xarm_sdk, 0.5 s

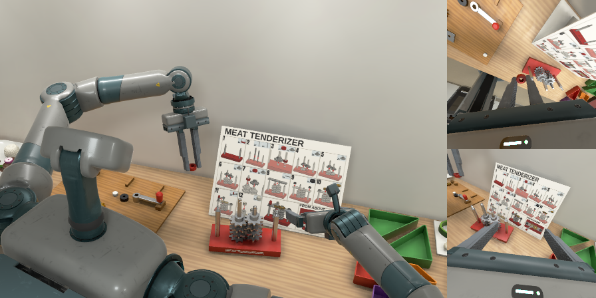R 608 -273 228, 65 53 -55, 63 -78 0, 128. L 601 113 247, -19 -28 -94, 82 -57 0, 25. Base. Camera -460 -565 1169, 73 39 -57, 49 -87 2
right.set_servo_cartesian([608.3, -273.1, 227.9, 179.8, -57.0, 39.2])
right.set_gripper_position(850)
left.set_servo_cartesian([601.3, 113.3, 246.6, 179.9, 19.9, 55.2])
left.set_gripper_position(168)
base.move(0.0, 0.0, 0.0)

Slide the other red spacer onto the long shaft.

right.set_servo_cartesian([608.2, -273.6, 227.8, 179.8, -57.0, 39.2])
left.set_servo_cartesian([604.1, 10.2, 253.8, 179.6, 19.7, 33.7])
left.set_gripper_position(1)
base.move(-0.2, 0.2, 0.0)
